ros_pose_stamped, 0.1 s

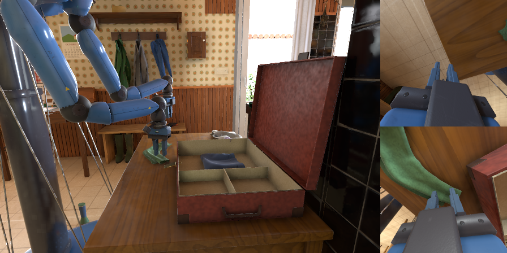R 426 33 36, 0 0 -100, 95 -32 0, 30. L 449 477 122, 0 0 -100, -55 -84 0, 20. Base. Camera 518 -887 388, 5 97 -24, 100 -6 -2
right_pose: {position: {x: 0.4261, y: 0.0328, z: 0.0364}, orientation: {x: -0.813, y: -0.582, z: 0.001, w: 0.001}}
right_gripper: {position: 0.0303}
left_pose: {position: {x: 0.4489, y: 0.4768, z: 0.1215}, orientation: {x: -0.958, y: 0.287, z: 0.003, w: 0.001}}
left_gripper: {position: 0.0200}
base: {forward: 0.0000, left: 0.0000, turn_left: 0.000}

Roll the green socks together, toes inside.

right_pose: {position: {x: 0.4304, y: 0.0327, z: 0.0364}, orientation: {x: -0.855, y: -0.519, z: 0.001, w: 0.001}}
left_pose: {position: {x: 0.4490, y: 0.4768, z: 0.1217}, orientation: {x: -0.958, y: 0.287, z: 0.003, w: 0.001}}
base: {forward: 0.0000, left: 0.0001, turn_left: 0.000}
